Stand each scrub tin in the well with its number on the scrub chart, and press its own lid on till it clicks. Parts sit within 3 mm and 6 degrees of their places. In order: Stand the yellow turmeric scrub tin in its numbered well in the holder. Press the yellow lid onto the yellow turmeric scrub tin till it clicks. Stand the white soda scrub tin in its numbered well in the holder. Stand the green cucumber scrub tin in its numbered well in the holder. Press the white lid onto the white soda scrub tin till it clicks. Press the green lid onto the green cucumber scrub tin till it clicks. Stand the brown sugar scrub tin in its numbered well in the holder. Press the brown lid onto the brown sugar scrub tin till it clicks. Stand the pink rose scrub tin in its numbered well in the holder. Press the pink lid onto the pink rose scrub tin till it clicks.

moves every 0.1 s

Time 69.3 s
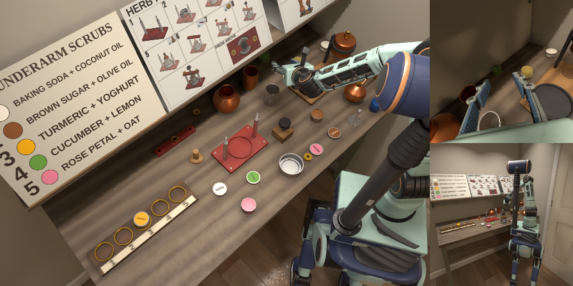C558 R569759504488555582599501514062e634661416

R534512542501517500500
R534513543501517500500
R533514542501517500500
R532515542501517499500
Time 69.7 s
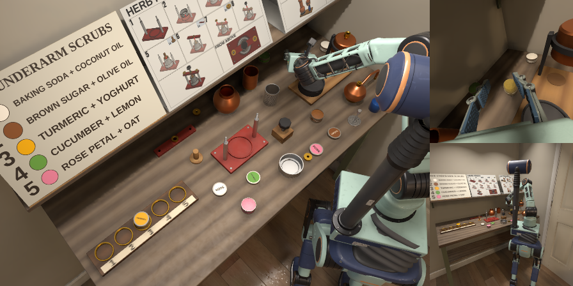C558 R584766523510555583599500488062e632670428

R530516542501517499500e495528531
R528517542501516500500
R527516540501517500500
R523514534500517500500
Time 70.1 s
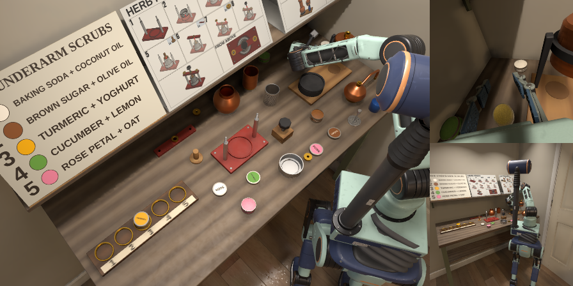C558 R596773541532554578593500462062e629683441

R519510525500515500500
R515505516501512500500
R512502511501510500500
R512502509501510500500
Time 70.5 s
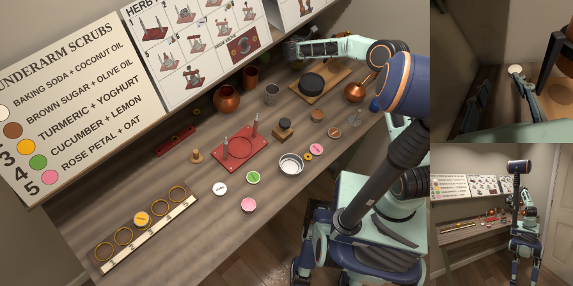C558 R603776548546554570584500446062e625693447

R513501507501510500500
R512501505500510500500
R511499505500510500500
R511499504500510500500
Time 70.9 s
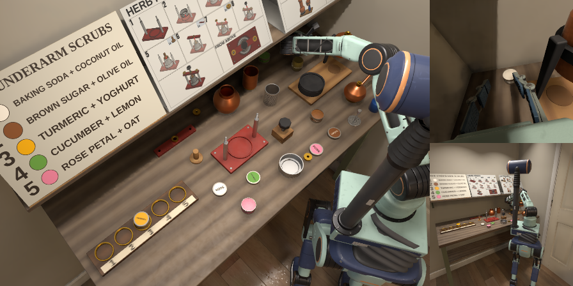C558 R608776550556554562574500433062e622699449

R511499504501511500500
R511499504501511500500
R511501503500510500500
R511500503500510500500
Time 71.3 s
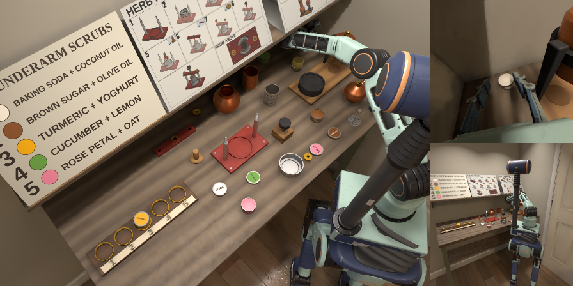C558 R613776551565555552563500422062e618706452

R509500503500510500500
R508501502500509500500
R507501501500507499500
R504500500500505499500
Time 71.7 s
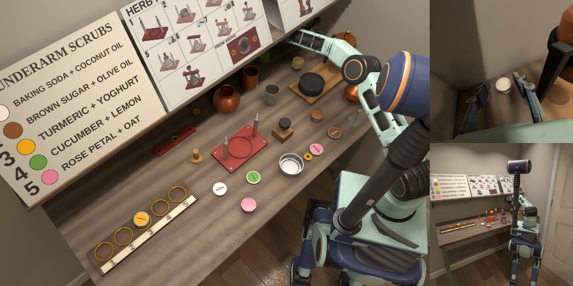C558 R616776552572555544552500415062e614715454

R501500499
hold
R501499500501500500500
hold
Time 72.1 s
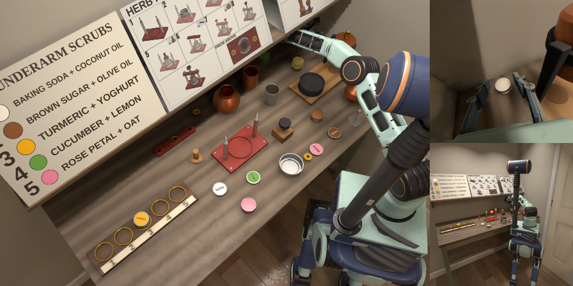C558 R616776552572554543551500414062e614716454

hold
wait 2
R504503503
R507507506
R508513506
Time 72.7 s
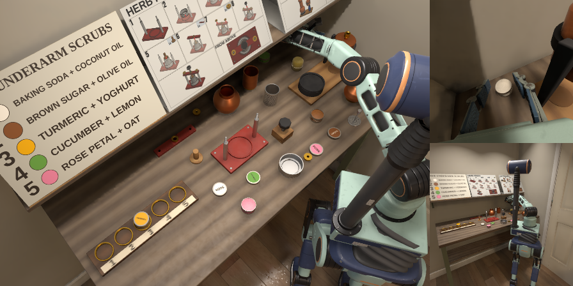C558 R618778554572554543551500414062e614717454

R506516504e504512505
R503514502
R501510501
R499505500
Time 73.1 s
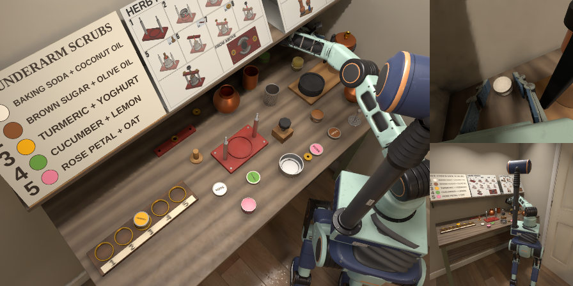C558 R619783554572554543551500414062e615721455

R499503500500500500478
hold
R500501500
R500501500
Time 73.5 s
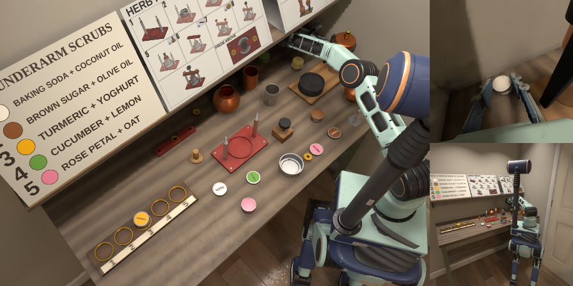C558 R619784554572554543551500414047e615722456

hold
hold
R500500500500500500493
R500493500500500500504
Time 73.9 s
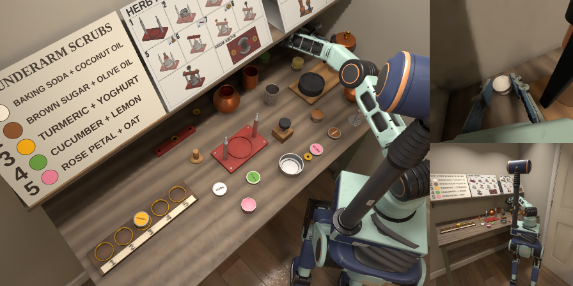C558 R619784554572554543551500414046e615722456

R500485500
R498479499
R497482498
R497489499
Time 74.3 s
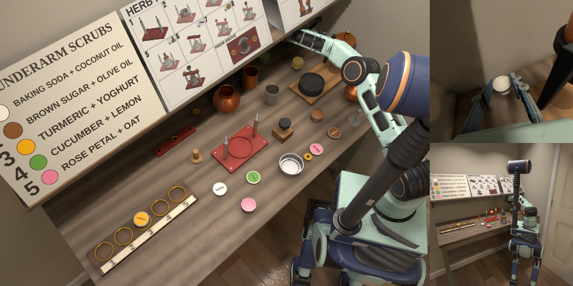C558 R618776554572554543551500414046e615717455

R499496500
hold
hold
R498499501500497500500
R495499501500493500500
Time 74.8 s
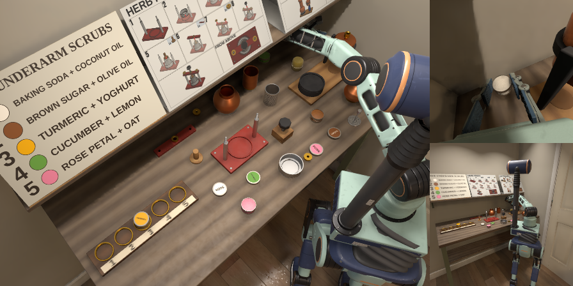C558 R618776554572554544553500415046e615716454

R493498500500491500500
R491499500500490500500
R490499499499490501500
R490499498499490501500
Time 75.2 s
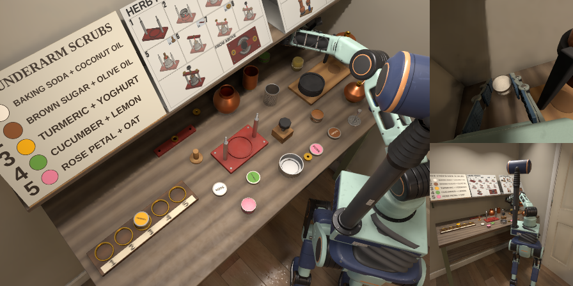C558 R614775554564554554565500424046e619707452

R490499498500490500500
R490500498500490500500e511485496
R489501497500490500500
R489501496500490500500
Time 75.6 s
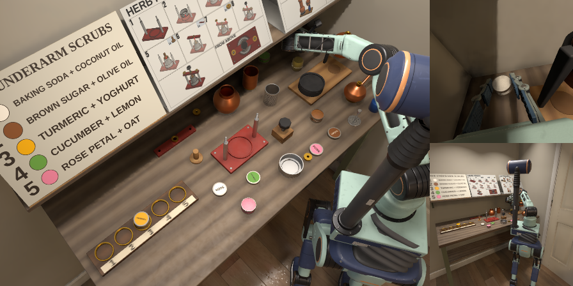C558 R610775553555554564576500434046e623700450

R488501496499489500500
R488501496499489501500
R489500495500490501500
R490499493500490500500
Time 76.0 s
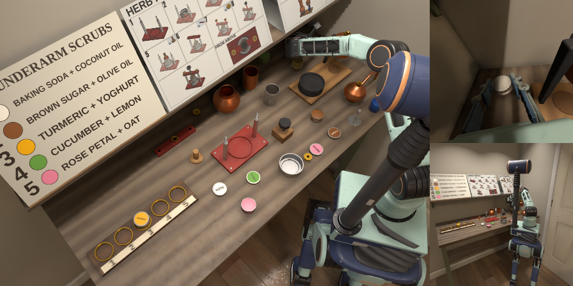C558 R605775551544554572585500448046e626694448

R490497492500490500500
R490495491500490500500
R492494490499490500500
R492492489499490500500
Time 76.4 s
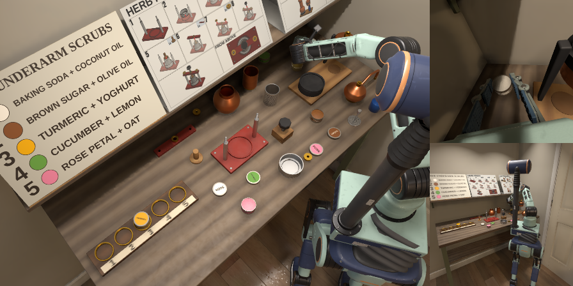C558 R601774547532554577592500462046e630687444

R493490488500490500500
R493489487500490500500
R494487485500489500500
R495486484500489500500e515481483
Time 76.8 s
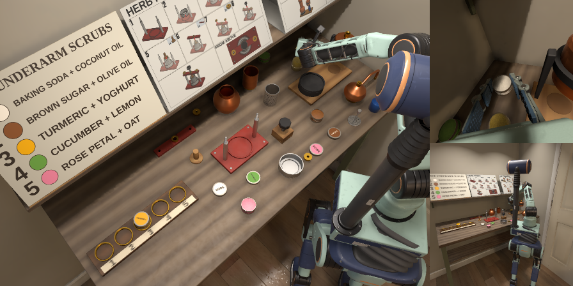C558 R598769541519554582597500477046e634678437

R495485483500490500500
R494485482499490500500
R491485481499490500500
R490487480500490500500
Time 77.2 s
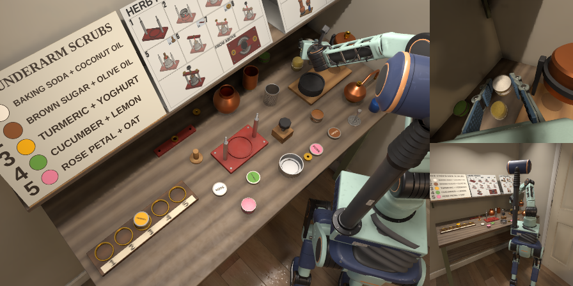C558 R595762533506555584600500493046e639670428

R488488479500490500500
R485488476500489500500
R479487470500487500500
R473486464500484500500
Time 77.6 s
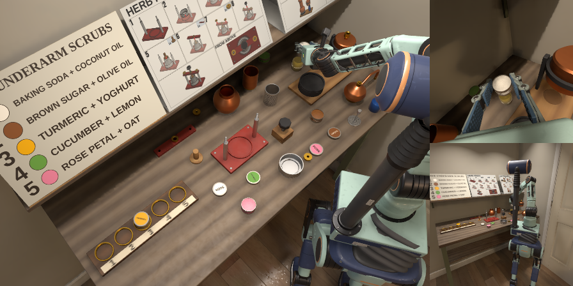C558 R588757522491554584599500511046e641662418

R470486461500483500500
R468488460499483500500
R466489460499484500500
R464490460500484500500
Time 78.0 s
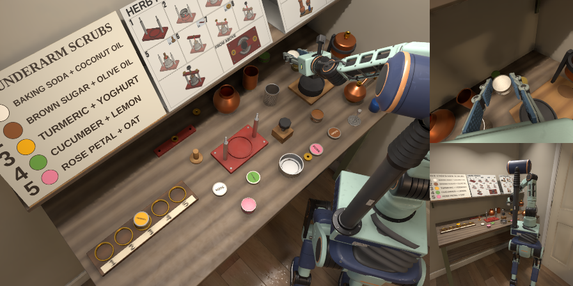C558 R574751505470555578593500536046e642656405

R464491460500485500500
R464492461500485501500
R463493460500486501500
R463494460500486500500
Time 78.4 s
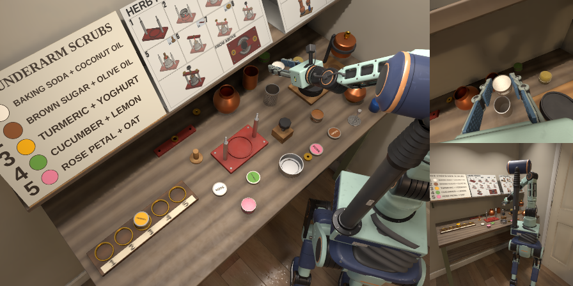C558 R558748487453554570583500555046e641653396

R462494460500487500500
R463494462499487500500
R463495461499488500500
R462496460500488500500
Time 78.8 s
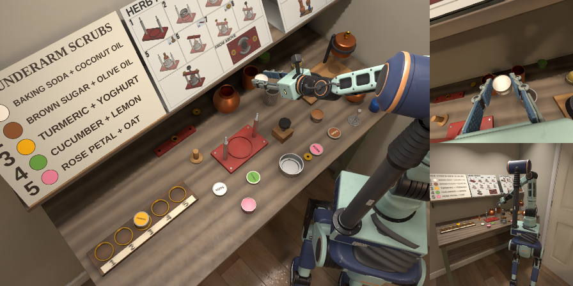C558 R542745470441555559571500570046e639651391

R462497461500489501500
R462497462500489501500
R462497461500489500500
R462497461500489500500
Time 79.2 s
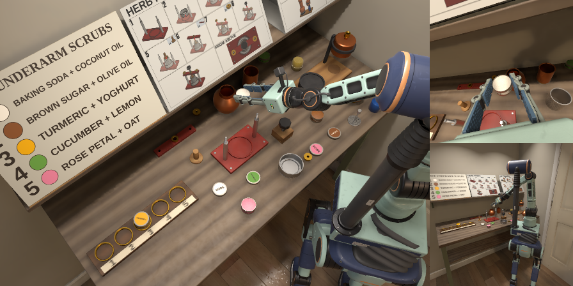C558 R525744453432554549559500581046e636652391

R462499461500489500500
R463500461500490501500
R462501460500490501500
R463502460500490500500
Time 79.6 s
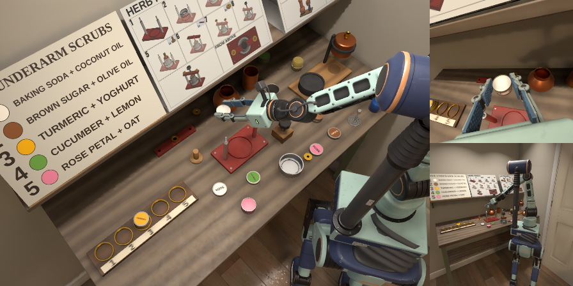C558 R508744435425554538545500589046e630654396

R463503460499491500500
R463503461499491500500
R463504460500491500500
R464504460500491501500
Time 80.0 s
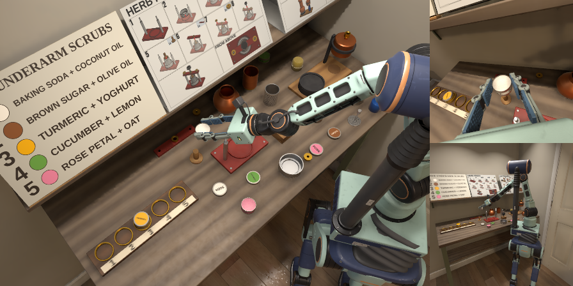C558 R492745418421555527533500594046e619658401

R464506460500491501500
R464507461500492501500
R464508461500492501500
R464509460500492500500
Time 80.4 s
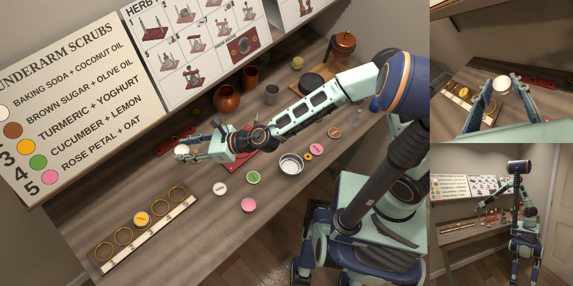C558 R476749400418554517521500598046e605665405

R464509461500492500500
R465509461500492501500
R466509461500493501500e467523499
R465509461500493501500
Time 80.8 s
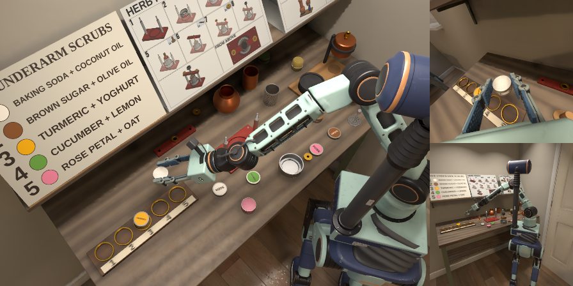C558 R460753382417554508510500600046e590674404

R465509460499493501500
R465510461499494501500
R465511461500495501500
R464512460500495500500
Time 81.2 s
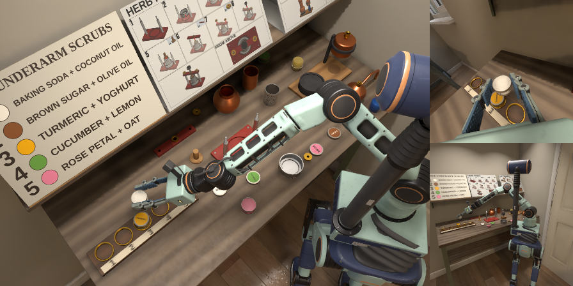C558 R444758365416554500500500600046e575685397

R465512461500495501500
R467511463500496501500
R466513462500497501500e474538476
R467514463500497501500
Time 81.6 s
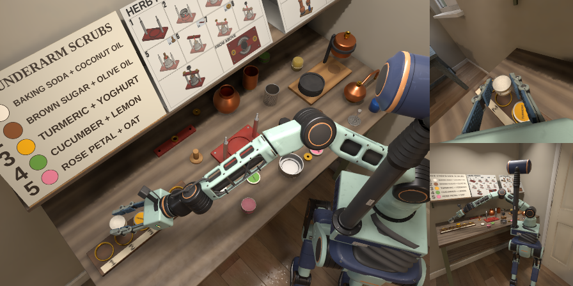C558 R429765347417555495494500600046e563699385

R471515469
R477512474499498502500
R484508483
R490504492500500501500
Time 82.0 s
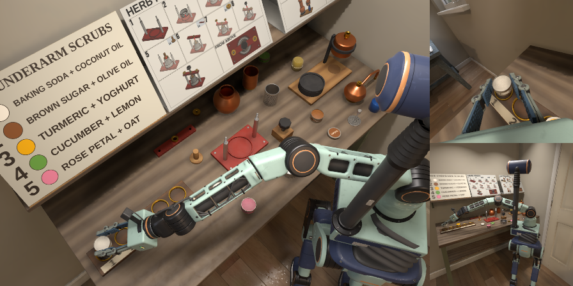C558 R419771335416554492491501600046e556714375

R495501498
hold
hold
hold
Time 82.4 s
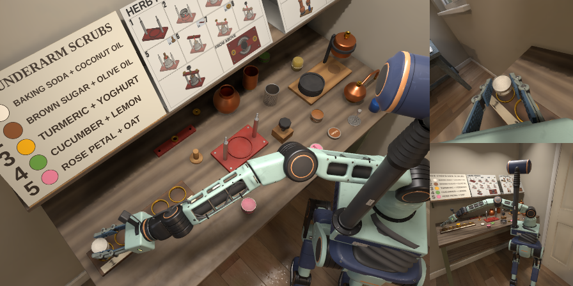C558 R418771334416554493491500600046e555716373

hold
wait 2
R501508500
R501516499
R501517499
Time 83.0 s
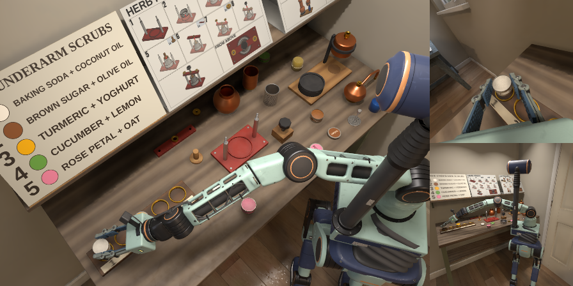C558 R418775334416554493491500600046e555717373

R500512500
R500509500
R500508500500500500514
R500504500500500500509
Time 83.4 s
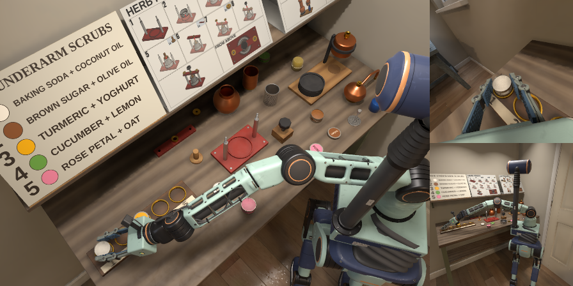C558 R418779334416554493491500600047e555719372

hold
hold
hold
hold
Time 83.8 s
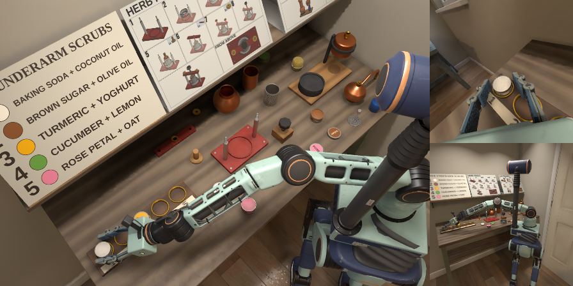C558 R418780334416554493491500600060e555719372

hold
hold
hold
hold
R500490500
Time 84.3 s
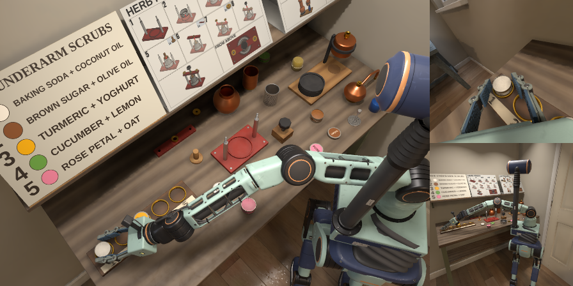C558 R418779334416554493491500600055e555719372

R501479501
R505465507500501500500
R510458514500502499507e510470516
R519460523500504499500e516462523
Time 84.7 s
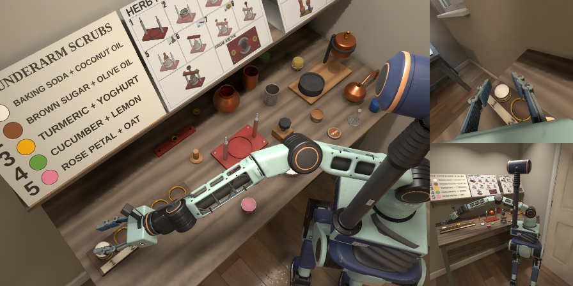C558 R422763338416554494494500600061e557710376

R526469531500505499500
R530477536500505499500
R532483539500506499500
R533487541500507499500
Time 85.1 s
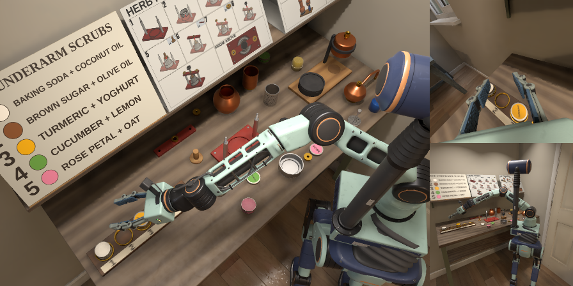C558 R435754354416554501502500600062e568691386

R534489542500507498500e528468520
R535492543500507498500e529472519
R534493543500507498500e529474515
R534494542500507498500e529475512
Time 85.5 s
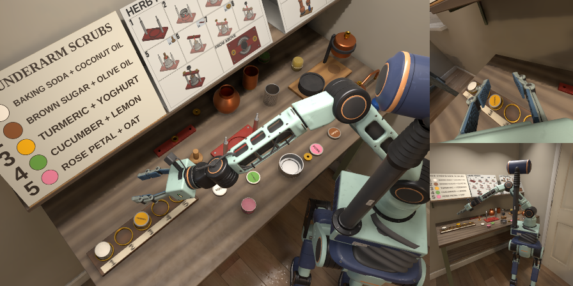C558 R450749373417556510512501599062e581678394

R534496541500507499500e529477510
R534498542500507499500
R535498542500507498500
R535499542500508498500
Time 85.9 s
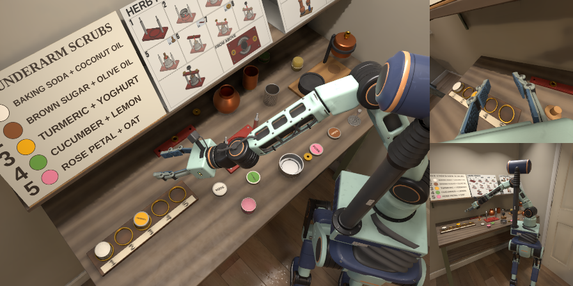C558 R466748391419556518522500598062e594668398

R534500542500508499500
R533501542500507499500
R534501543500507498500
R535501542500507498500
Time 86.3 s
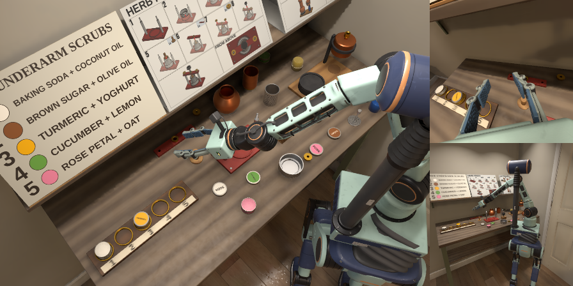C558 R481748410423558526532500595062e606661399

R535502541500507499500
R535502541500507499500
R534502540499507499500
R535502541499507499500
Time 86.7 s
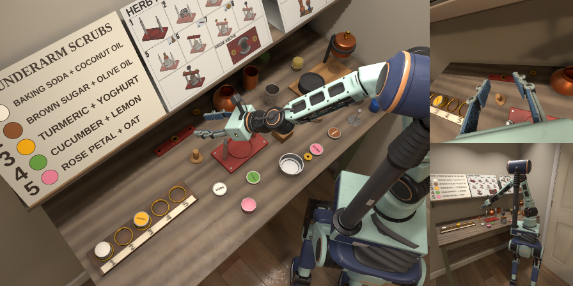C558 R496749427426558533542501591062e617657398

R535503540500507499500
R537503540500507499500
R536502539500507499500
R536503540500507499500
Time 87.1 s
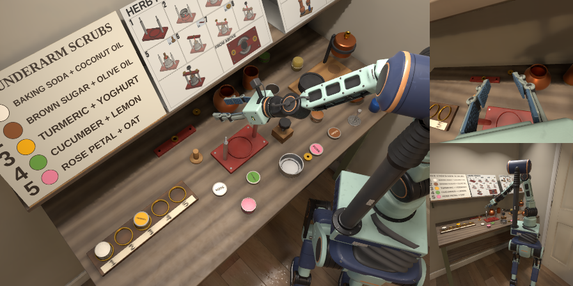C558 R512749445430559541551501586062e626655397

R536503540500507499500
R537503539500507499500
R537503539500506499500
R537503540500506499500
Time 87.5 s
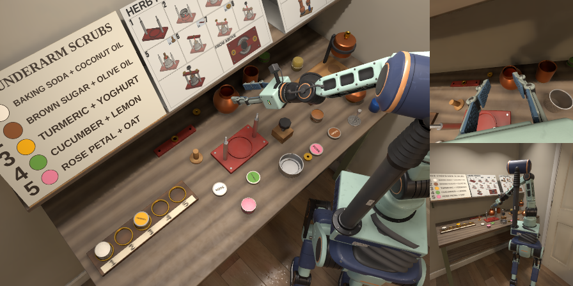C558 R528751463435560547559500581062e633654398

R537505540499506499500
R537506539499507500500e523505518
R537506539500507500500e525507521
R536507540500506499500e523509520
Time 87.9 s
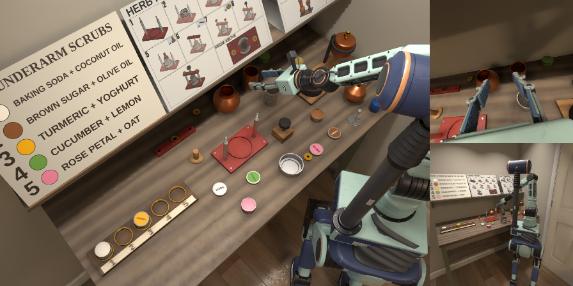C558 R545753480441561552566500575062e643656405

R533509541500506499500
R533513541500506500500
R530516540500506500500
R528522540500506500500e519522534
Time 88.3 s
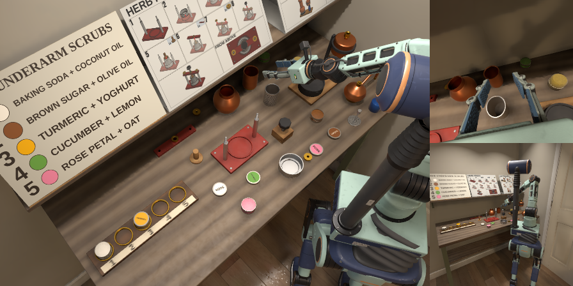C558 R559759498446561557573500569062e651661416

R522526540500505500500
R517527543500505500500
R509525545501505500500
R497518547
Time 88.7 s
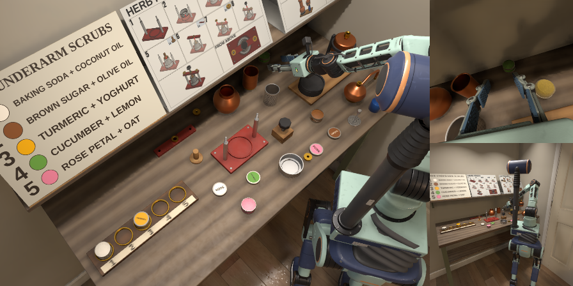C558 R565771517449561561577501564062e655673432

R488512547500502500500
R484506542500502500500
R484501534
R489498522
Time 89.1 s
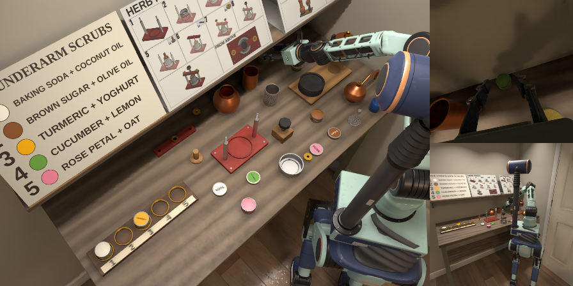C558 R558774534450561561578501563062e644680440

R493498512
R496498505
hold
hold
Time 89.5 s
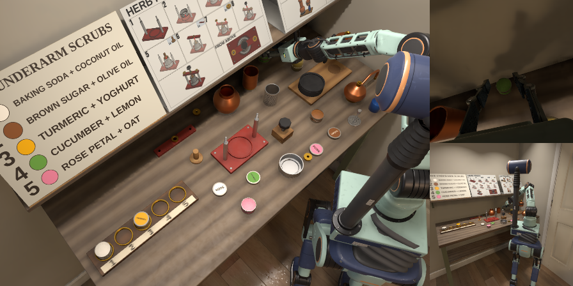C558 R557773536450561562578500562062e641681440

hold
hold
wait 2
R498505503
R495510506
